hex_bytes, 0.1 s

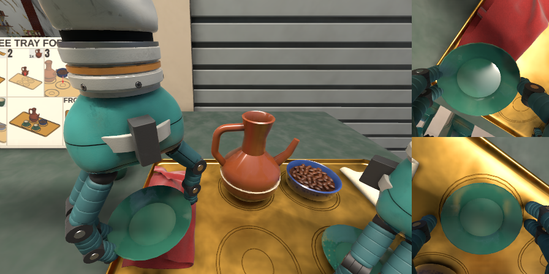R 202 238 107, 0 100 0, -82 0 -58, 105, tips 0 -61 146, 12 60 147, -12 61 147. L -61 177 127, 0 100 -1, 81 0 58, 81, tips 0 50 146, 12 -48 147, -12 -49 147. Base. Head 0 30. Camera 260, 0 50 87, 100 0 0

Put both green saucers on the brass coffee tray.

8027FD7AF80080080027A8008008008008008008008008007EF817802800800800794800800800800800800800800800800800800800800
